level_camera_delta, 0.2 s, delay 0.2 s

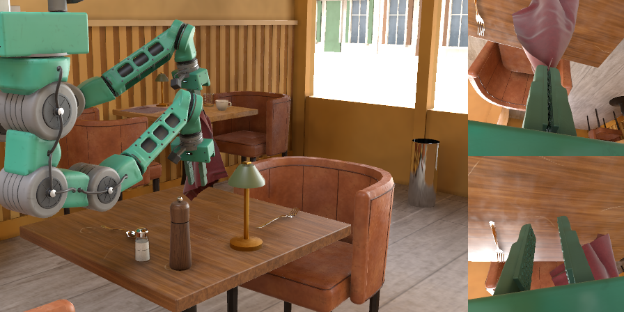R -101 462 1683, 10 96 27, -93 0 36, 28. L -106 281 1847, 20 95 22, -73 0 68, 1. Base. Camera 1351, 0 22 98, 100 0 0

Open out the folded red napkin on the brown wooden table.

L500500500500500500499 B500500500
